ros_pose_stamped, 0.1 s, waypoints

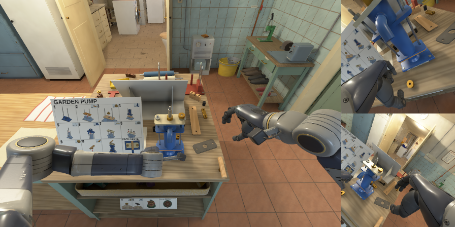R 458 -198 330, 25 18 -95, 92 26 29, 46, tips 15 16 124, 24 77 126, 6 78 125, -10 40 66, -21 39 59. L 471 65 79, 0 0 -100, -98 -20 0, 29, tips 16 -16 107, 16 -78 108, 6 -43 74, -10 -40 66, -21 -40 59. Base. Head 0 43. Camera 117 -1 717, 73 0 -68, 0 -100 0
right_pose: {position: {x: 0.4582, y: -0.1976, z: 0.3301}, orientation: {x: 0.589, y: 0.792, z: 0.150, w: 0.046}}
right_gripper: {position: 0.0462}
right_thumb: {thumb_x: 0.0149, thumb_y: 0.0160, thumb_z: 0.1242}
right_index: {index_x: 0.0242, index_y: 0.0770, index_z: 0.1256}
right_middle: {middle_x: 0.0060, middle_y: 0.0775, middle_z: 0.1253}
right_ring: {ring_x: -0.0103, ring_y: 0.0402, ring_z: 0.0660}
right_little: {little_x: -0.0213, little_y: 0.0390, little_z: 0.0595}
left_pose: {position: {x: 0.4712, y: 0.0645, z: 0.0788}, orientation: {x: 0.775, y: -0.631, z: -0.001, w: 0.001}}
left_gripper: {position: 0.0289}
left_thumb: {thumb_x: 0.0157, thumb_y: -0.0165, thumb_z: 0.1069}
left_index: {index_x: 0.0162, index_y: -0.0776, index_z: 0.1077}
left_middle: {middle_x: 0.0063, middle_y: -0.0432, middle_z: 0.0740}
left_ring: {ring_x: -0.0099, ring_y: -0.0403, ring_z: 0.0660}
left_little: {little_x: -0.0211, little_y: -0.0395, little_z: 0.0592}
base: {forward: 0.0000, left: 0.0000, turn_left: 0.000}
head: {pan: 0.001, tilt: 0.750}

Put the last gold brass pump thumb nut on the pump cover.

right_pose: {position: {x: 0.4577, y: -0.1970, z: 0.3303}, orientation: {x: 0.589, y: 0.792, z: 0.151, w: 0.046}}
right_thumb: {thumb_x: 0.0148, thumb_y: 0.0161, thumb_z: 0.1242}
right_index: {index_x: 0.0242, index_y: 0.0779, index_z: 0.1255}
right_ring: {ring_x: -0.0095, ring_y: 0.0395, ring_z: 0.0654}
right_little: {little_x: -0.0211, little_y: 0.0388, little_z: 0.0591}
left_pose: {position: {x: 0.4753, y: 0.0536, z: 0.0487}, orientation: {x: 0.775, y: -0.632, z: 0.001, w: 0.001}}
left_gripper: {position: 0.0288}
left_thumb: {thumb_x: 0.0157, thumb_y: -0.0165, thumb_z: 0.1068}
left_index: {index_x: 0.0154, index_y: -0.0773, index_z: 0.1077}
left_middle: {middle_x: 0.0063, middle_y: -0.0432, middle_z: 0.0741}
left_ring: {ring_x: -0.0100, ring_y: -0.0394, ring_z: 0.0654}
left_little: {little_x: -0.0217, little_y: -0.0396, little_z: 0.0585}
base: {forward: 0.0002, left: -0.0001, turn_left: -0.001}
head: {pan: -0.003, tilt: 0.749}
